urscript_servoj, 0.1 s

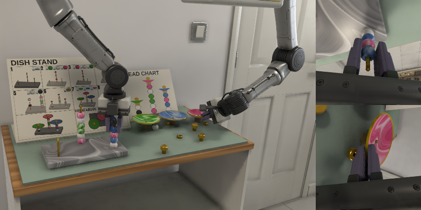R joints 2 26 -97 93 -61 -75 19, 149 -58 871, 82 16 -55, 55 9 83, 4. L joints 16 76 -110 119 -5 -43 69, 33 394 920, 0 0 -100, -50 -87 0, 24. Torso joints 775. Base. Camera -898 745 1304, 84 -46 -29, -46 -88 5
servoj([0.0278, 0.4524, -1.7010, 1.6222, -1.0694, -1.3060, 0.3244]) # right
rq_move(243) # right
servoj([0.2752, 1.3213, -1.9132, 2.0745, -0.0916, -0.7424, 1.2023]) # left
rq_move(191) # left
set_torso([0.775])
set_base([0.000, 0.000, 0.0000])

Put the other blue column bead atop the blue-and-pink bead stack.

servoj([0.0265, 0.4523, -1.7017, 1.6186, -1.0715, -1.3053, 0.3280]) # right
rq_move(202) # right
servoj([0.2745, 1.3223, -1.9143, 2.0756, -0.0918, -0.7429, 1.2022]) # left
rq_move(252) # left
set_base([0.000, 0.000, 0.0002])
